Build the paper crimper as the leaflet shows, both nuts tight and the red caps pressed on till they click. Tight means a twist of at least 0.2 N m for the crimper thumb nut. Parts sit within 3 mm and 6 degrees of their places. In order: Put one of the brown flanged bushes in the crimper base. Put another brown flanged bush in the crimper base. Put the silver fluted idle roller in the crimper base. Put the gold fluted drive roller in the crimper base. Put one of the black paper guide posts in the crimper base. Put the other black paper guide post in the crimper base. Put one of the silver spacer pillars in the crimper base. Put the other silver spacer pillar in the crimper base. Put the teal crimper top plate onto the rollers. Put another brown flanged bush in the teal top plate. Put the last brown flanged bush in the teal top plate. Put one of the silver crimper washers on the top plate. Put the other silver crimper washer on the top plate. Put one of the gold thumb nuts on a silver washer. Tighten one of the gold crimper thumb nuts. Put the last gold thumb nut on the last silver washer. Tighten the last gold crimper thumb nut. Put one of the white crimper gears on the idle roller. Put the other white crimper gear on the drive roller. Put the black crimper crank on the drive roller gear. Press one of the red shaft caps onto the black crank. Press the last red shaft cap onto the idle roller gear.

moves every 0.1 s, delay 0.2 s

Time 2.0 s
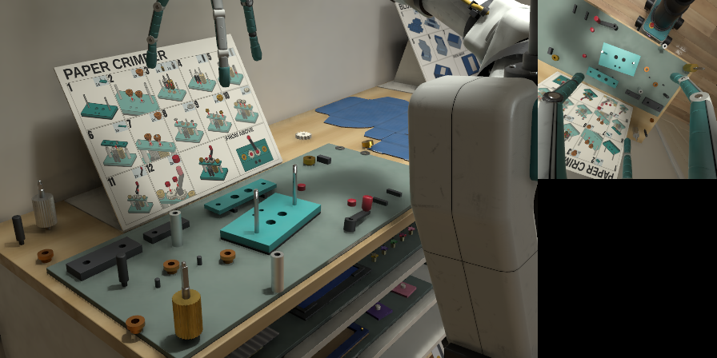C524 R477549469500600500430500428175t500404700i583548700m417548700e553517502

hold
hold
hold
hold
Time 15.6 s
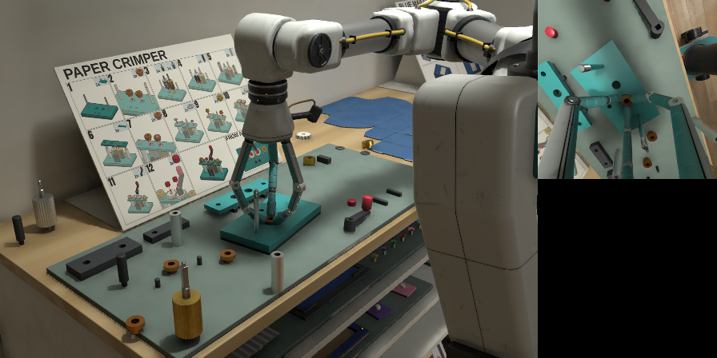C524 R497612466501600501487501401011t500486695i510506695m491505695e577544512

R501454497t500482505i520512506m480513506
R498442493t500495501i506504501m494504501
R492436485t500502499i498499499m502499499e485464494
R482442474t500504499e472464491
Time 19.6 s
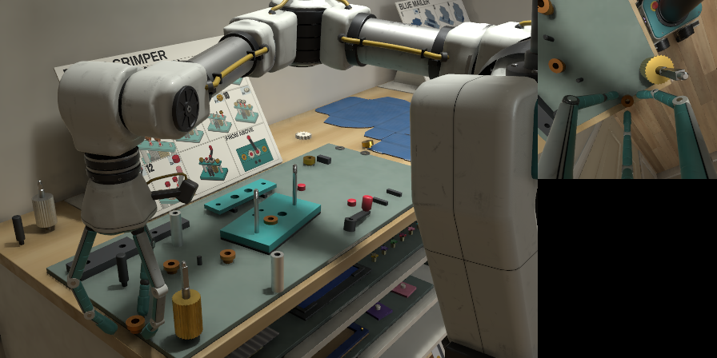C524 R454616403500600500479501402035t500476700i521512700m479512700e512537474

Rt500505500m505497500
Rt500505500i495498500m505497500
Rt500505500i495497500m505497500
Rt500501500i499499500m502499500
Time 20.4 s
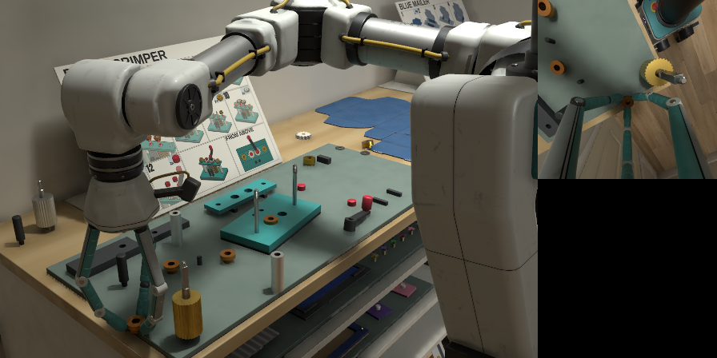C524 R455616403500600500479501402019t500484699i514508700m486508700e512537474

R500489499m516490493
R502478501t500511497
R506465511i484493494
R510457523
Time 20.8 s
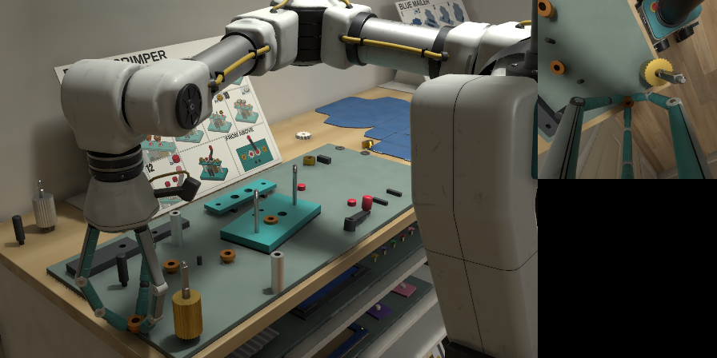C524 R455614403500600500479501402018t500486699i514507699m487508699e512536474

R514461541
R517470555e540486539
R519478565500500500500e546491542
R519481569e550494542
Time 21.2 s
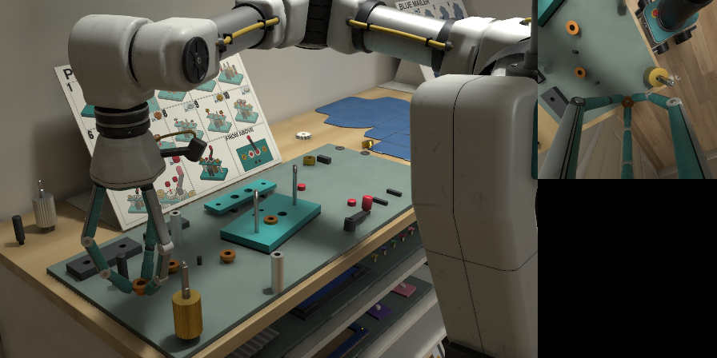C524 R458602412500600500479500402018t500486699i514507699m487508699e521530483

R521482568500500500500e551498539
R524483566e553498536
R526481565e554496532
R528479564500500500500
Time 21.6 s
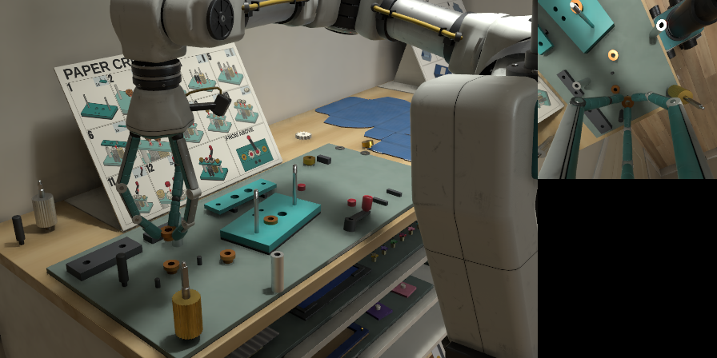C524 R464596435499600500479499402018t500486699i514507699m487508699e537528496

R533479562t500510497i483494494
R539480558
R548482550
R556486542e568500518
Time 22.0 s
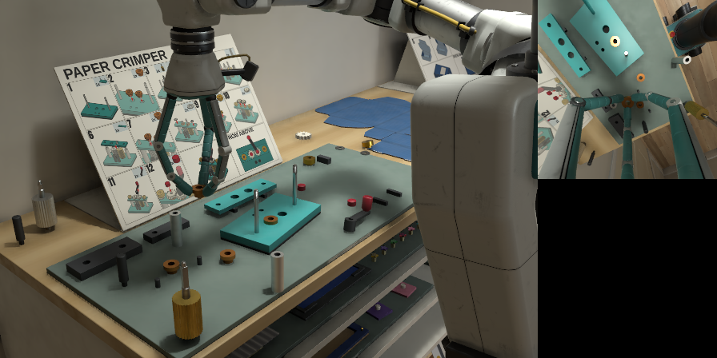C524 R474590456499600499479499402018t500486699i513508699m486508699e556527505

R559496532e567503514
R557507526
R545524518
R531539512
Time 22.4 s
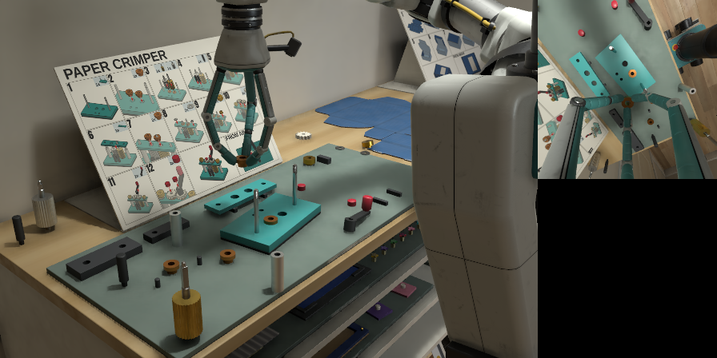C524 R492586470498600499479499402018t500486699i513508699m486508699e578528511

R516550507
R506552503
R502545501
R501535499
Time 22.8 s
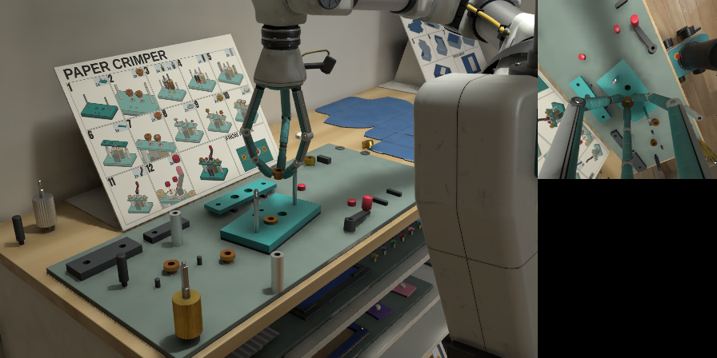C524 R502599475499600499479499402018t500486699i513508699m486508699e587537512

R501520498e506509501
R501510498i485493494
hold
hold
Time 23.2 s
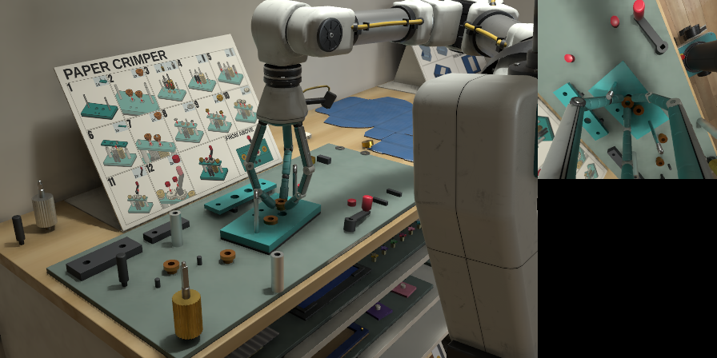C524 R503610475499600499479499402018t500486699i513508699m486508699e588541512

hold
hold
R501497498
R502497497
Rm518491493
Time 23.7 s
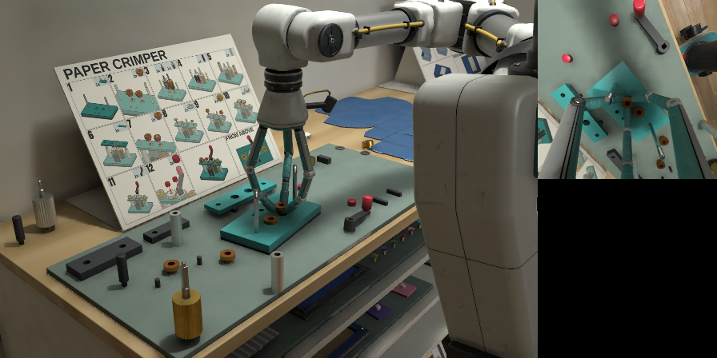C524 R503611475499600499479499402018t500486699i512508699m486508699e588541513

R501498497
hold
hold
hold
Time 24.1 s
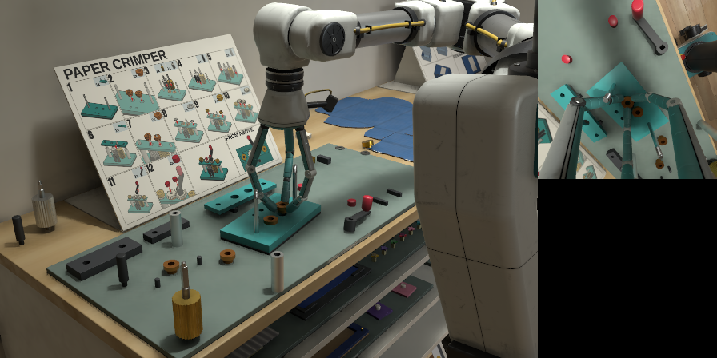C524 R503611475499600499479499402018t500486699i513508699m486508699e588541513

R500499499
R500500499
hold
R500501498
R500501498
R500501498
hold
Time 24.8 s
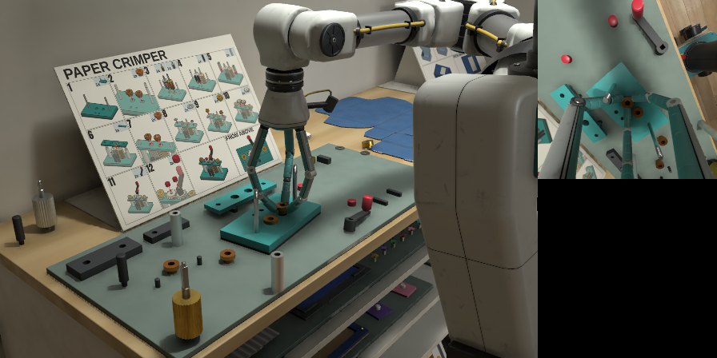C524 R503611475499600499479499402018t500486699i513508699m486508699e588541513

R499501499
hold
R499501499
R500501498
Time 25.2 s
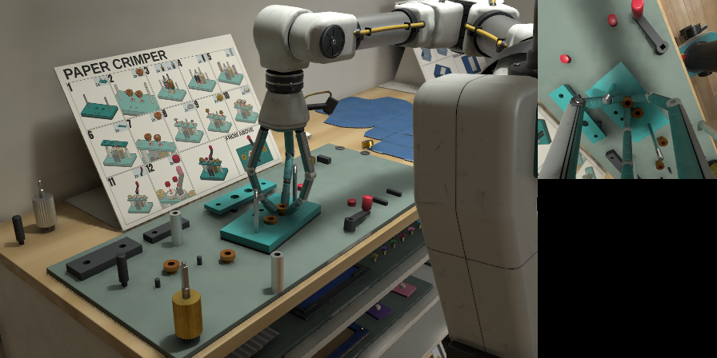C524 R503612475499600499479499402018t500486699i513508699m486508699e588542513

R500501498
hold
R500500499
R500501499
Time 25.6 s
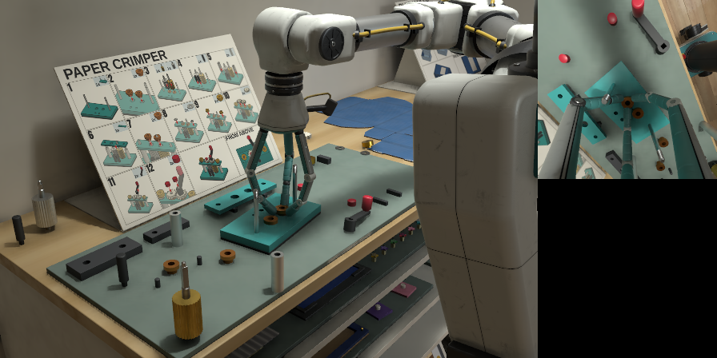C524 R503612475499600499479499402018t500486699i513508699m486508699e588542513

hold
R500501498
hold
hold
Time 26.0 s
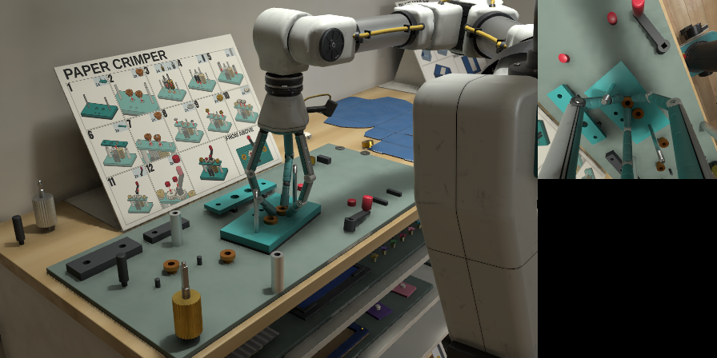C524 R503613475499600499479499402017t500486699i513508699m486508699e588542513

R500500499t500505499i493497498m509495497
R499501498t500501500i500500501m500500501
Rt500499500i501501500m499501500
Rt500498500i501501500m498501500
R500502498t500498500i502502500m498501500
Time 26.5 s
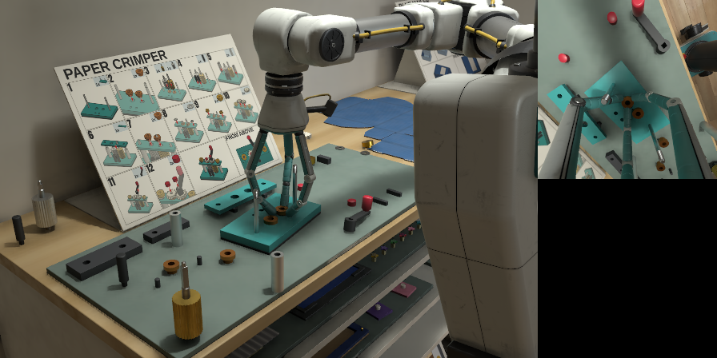C524 R503612475499600500479499402019t500484699i514508699m486508700e587542513

Rt500497500i502502500m497502500
Rt500490500i509506500m491505500
Rt500482500i515509500m485509500
Rt500481501i516510501m484509501
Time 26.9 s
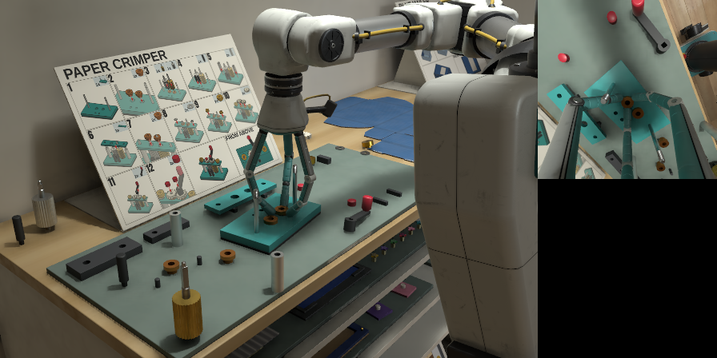C524 R503613475499600500479499402024t500482698i516509698m483509699e587542513

Rt500484501i514508501m488507501
Rt500490501i509506501m493504501
Rt500502500i496498500m505497499
Rt500516497i480489496m519489495
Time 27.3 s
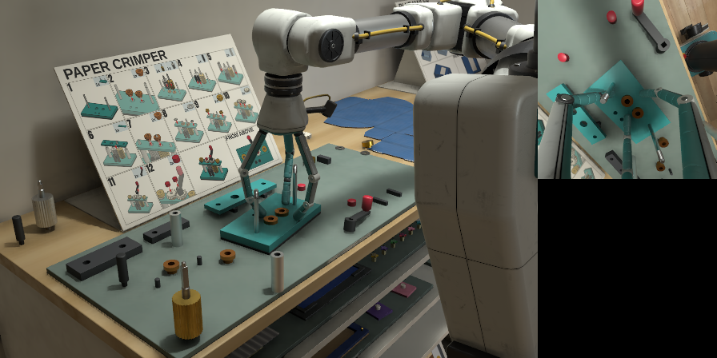C524 R503613474499600500479499402058t500465699i530518699m469518699e587542513

Rt500527494i467481491m532482490
Rt500527492i464478487m531482488
Rt500489503i513507504m486508505
Rt500479506i520512506m480512507
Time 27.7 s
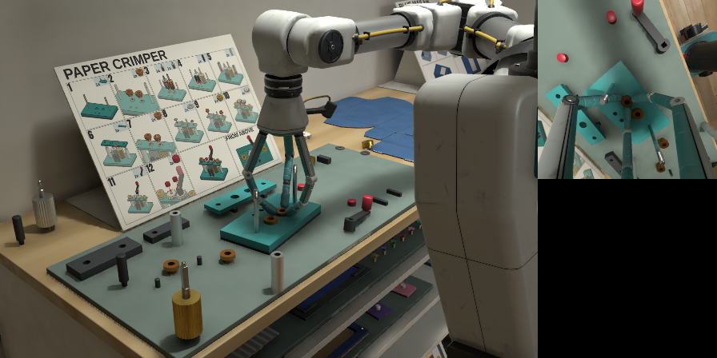C524 R503613474499600499479499402012t500487694i510505694m490505694e587542513

Rt500476507i523514507m476514507
Rt500489503i512507503m489507503
Ri507505502m493504501
Rm498502500
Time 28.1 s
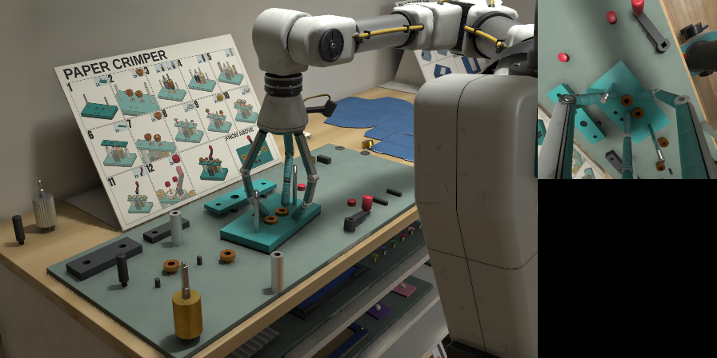C524 R502612474499600500479499402052t500468700i527515700m471517700e587542513

Rm498501500
Rm500501500
Rm501500500
R500496500m502499500
R500486500t500497501
R490477507499505500500m503498500
R474472518500514500500t500503499i497498499
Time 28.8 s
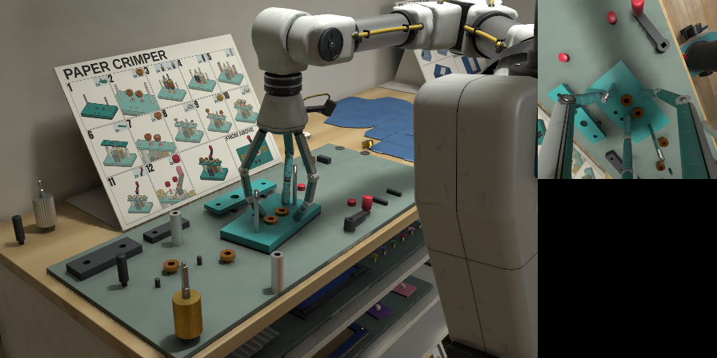C524 R502612475499600499479499402058t500465701i531518701m471517700e587542513

R458473530500522500500t500504499i496497499
R446476538500527500500i496497499e463487496
R443478541500529500500
R445478539501529500500
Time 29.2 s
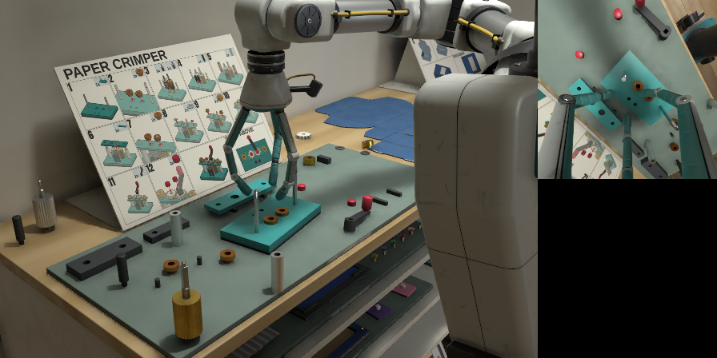C524 R492603483499600499460499409051t500468700i528516700m473516700e580538512

R452482534501525500500
R463486528501520500500
R475490519501513500500
R487494510501507501500
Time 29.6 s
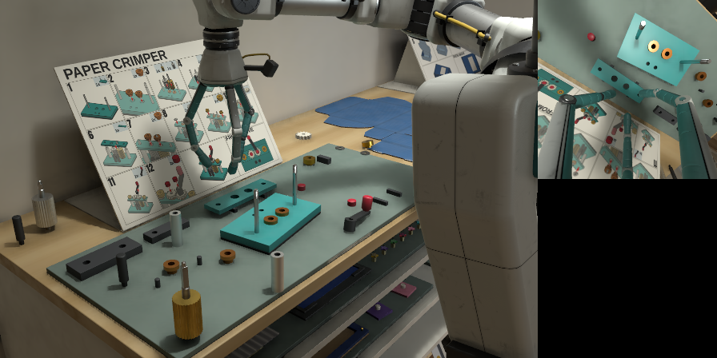C524 R475597496500600499434499424050t500469700i527516700m473516700e566535509

R495497503501503501500
R499498500
hold
hold
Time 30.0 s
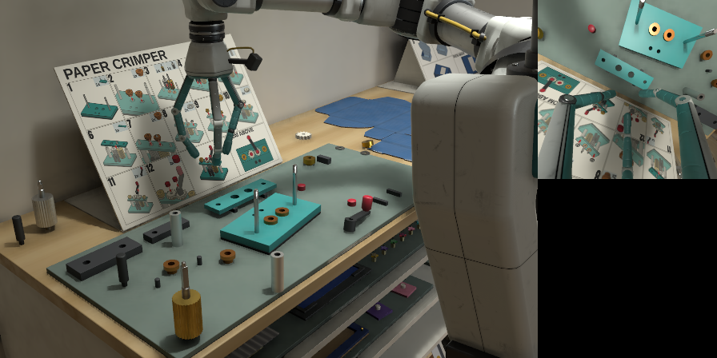C524 R472596499500600500430499429050t500469700i527516700m473516700e564534509

B500503500
B500513500
B500527500
B500541500
B499551501
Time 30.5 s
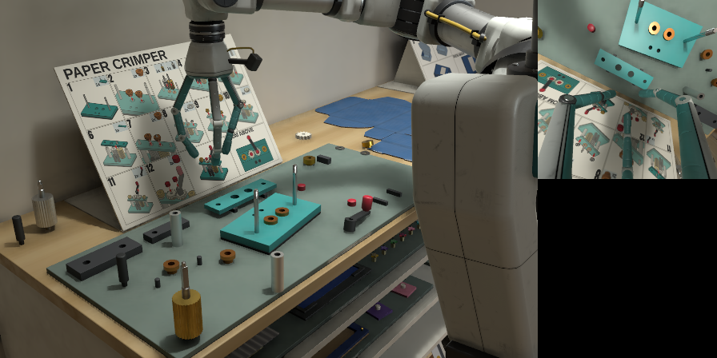C524 R471596498499600499430499429050t500469700i527516700m473516700e560534505

B499559501
B499562501
B500561500
B500557500
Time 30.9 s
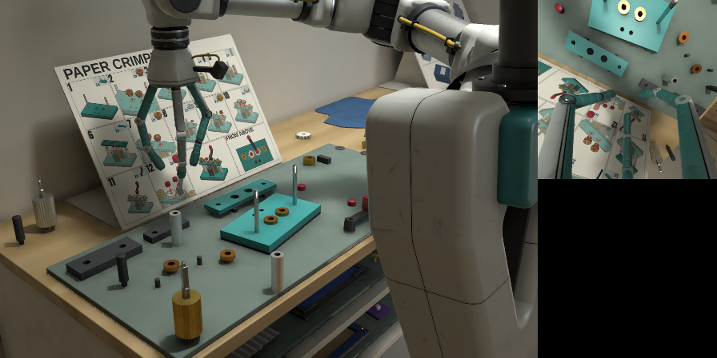C524 R453596479499600500430499428050t500469700i527516700m473516700e542534487

B499551501
B499542501
B500530501
B500516500
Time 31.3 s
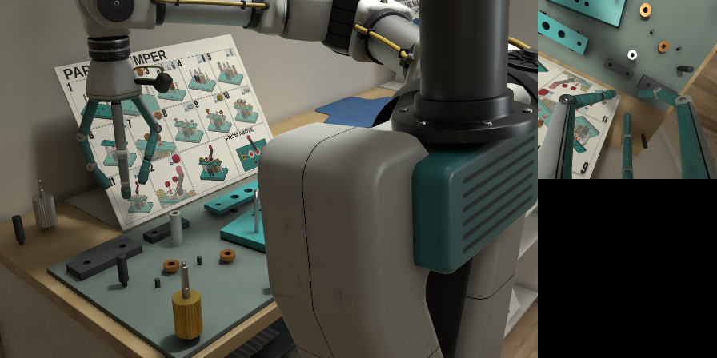C524 R437596461500600500430500428050t500469700i527516700m473516700e528534471

hold
hold
hold
hold
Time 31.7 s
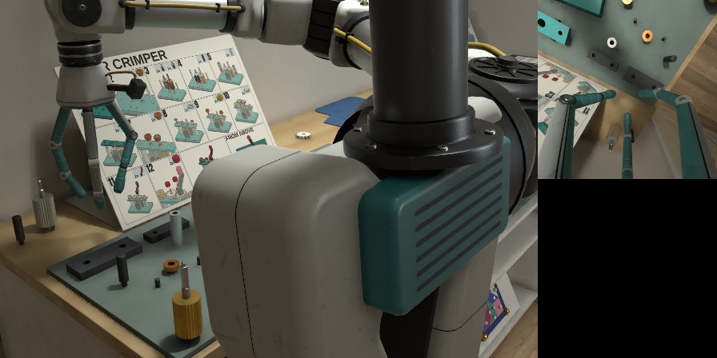C524 R433596457500600500430500428050t500469700i527516700m473516700e526534468

hold
hold
hold
hold
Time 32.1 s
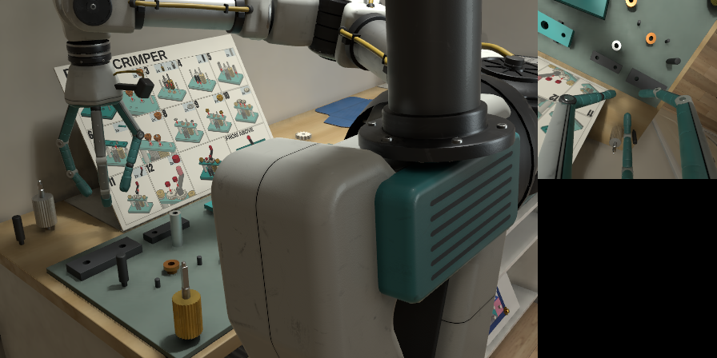C524 R434596458499600499430499428050t500469700i527516700m473516700e525534468

hold
hold
R493498502500504500500
R484496507500508500500
R471493513500515500500
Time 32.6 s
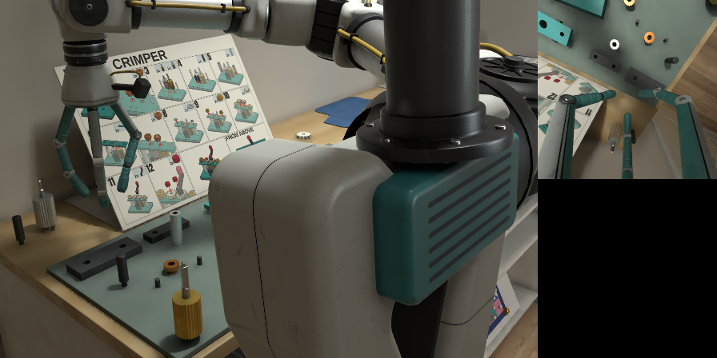C524 R433596458499600500430499428050t500469700i527516700m473516700e525534468

R460491518500520500500
R451488523501525500500
R446487525501528499500e444492473
R448487526501528499500e444492469
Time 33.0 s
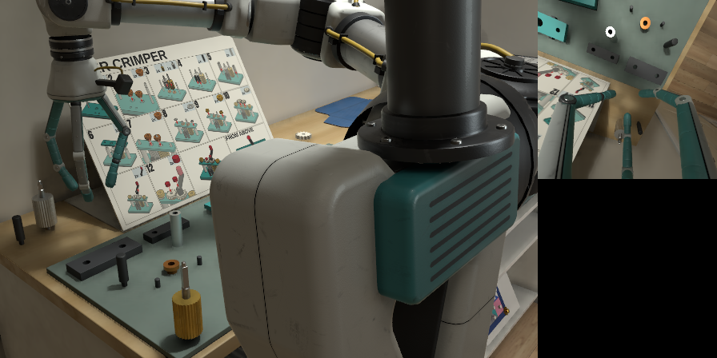C524 R424594463500600499419499441050t500469700i527516700m473516700e514533464

R453488524501525500500e446492467
R465493519501520500500
R476497513501514501500
R488500506
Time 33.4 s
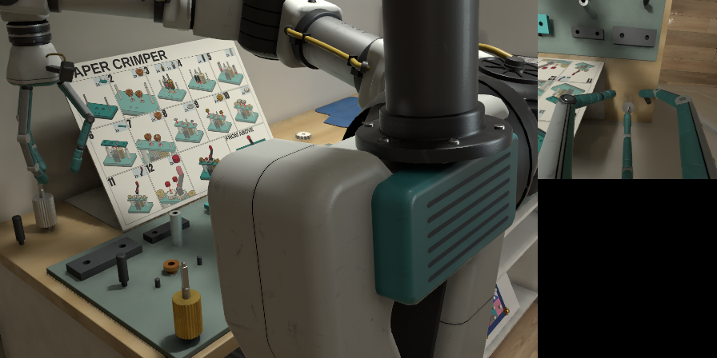C524 R407591471501600499405500468050t500469700i527516700m473516700e495530453

hold
hold
hold
R500499499501500500500
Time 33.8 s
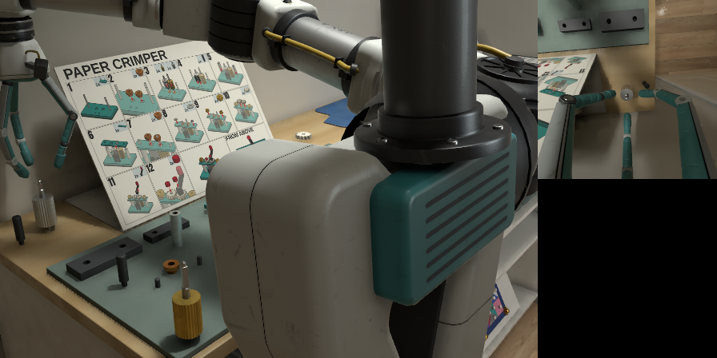C524 R403591474500600499403500477050t500469700i527516700m473516700e492530451

hold
hold
R500506499500507500500
R499514500500514500500
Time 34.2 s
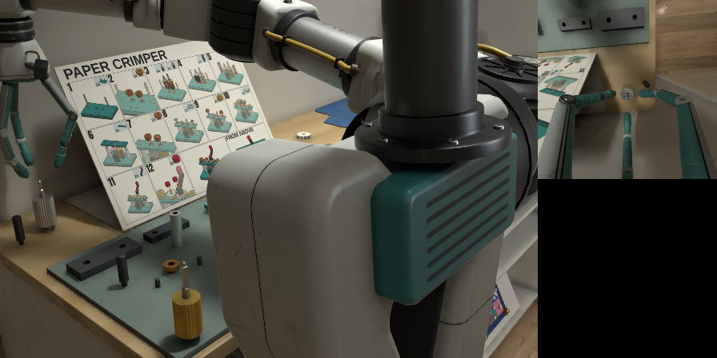C524 R402591474500600500403500477050t500469700i527516700m473516700e492530451

R499523501500522500500
R499527502501525500500
R499527501501522500500
R499524500501517500500
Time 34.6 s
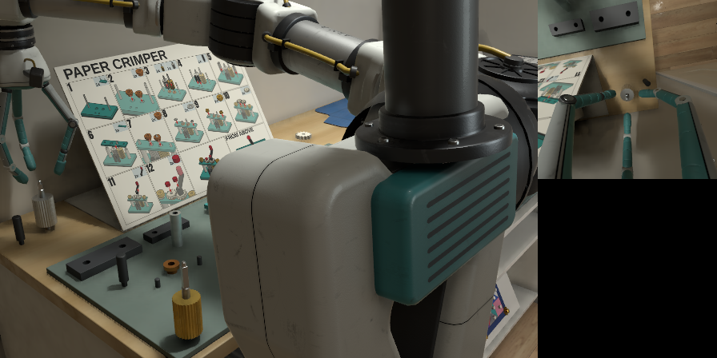C524 R402596475500600500400500493050t500469700i527516700m473516700e492534451

R499522499
R499518499e496508498
R499512499
hold
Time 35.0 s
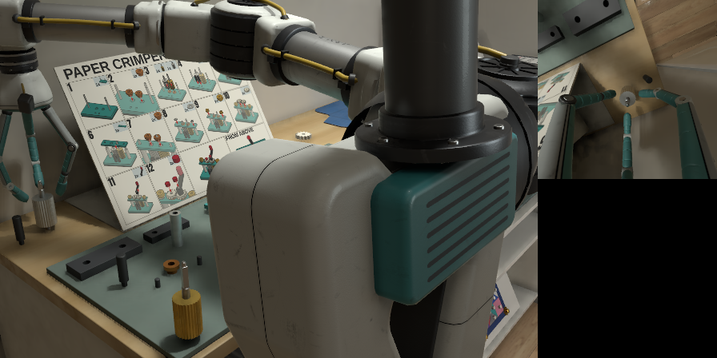C524 R402604475501600500401500512050t500469700i527516700m473516700e491538451

hold
R501499498
hold
hold
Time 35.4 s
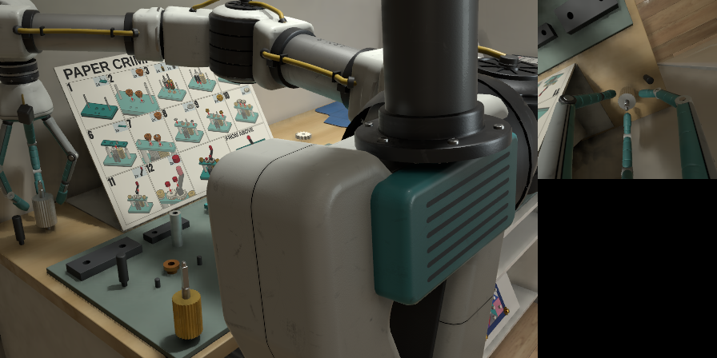C524 R402607475500600500401500512050t500469700i527516700m473516700e491538451

hold
hold
Rt500503500i497498500m504498500
Rt500506500i495497500m505497500
Rm505497500
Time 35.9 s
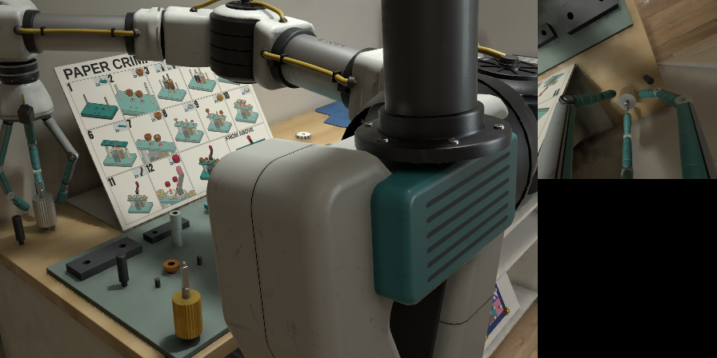C524 R402607475500600500401500512049t500469700i527515700m473516700e491538452

Rt500506500i495497500m505497500
Rt500506500i495497500m505497500
Rt500505500i495497500m505497500
Rt500506500i495497500m505497500
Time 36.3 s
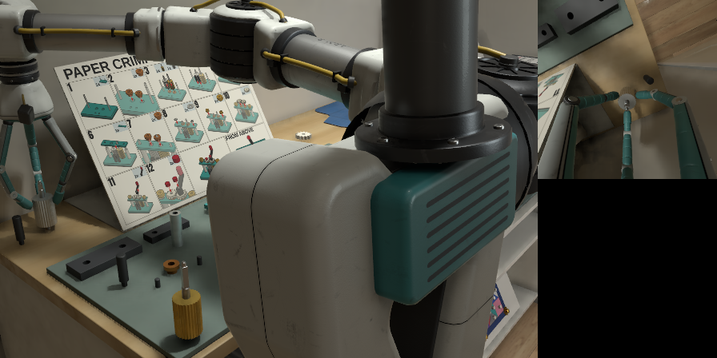C524 R402607475500600500401500512034t500477700i520512700m480512700e491538452

Rt500503499i496498499m504497498
Rt500507497i491495496m510494496
Rt500510496i486492495m514492494
Ri487493495m513492495
hold
